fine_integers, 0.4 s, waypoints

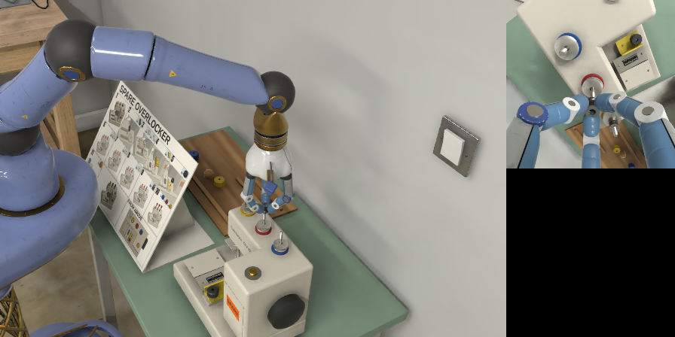R 358 -429 278, 0 0 -100, -29 96 -1, 10, tips 0 -11 146, 12 7 146, -11 7 146. Base. Camera -288 -1024 1037, 57 56 -61, 72 -69 4
35850,-42910,27814,-4544,31048,-74,952,0,-1112,14607,1167,696,14567,-1138,737,14595,0,0,0

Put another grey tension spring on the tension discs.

35827,-42823,25829,-4545,31051,-68,0,0,-632,14442,482,362,14203,-495,362,14281,1,0,0
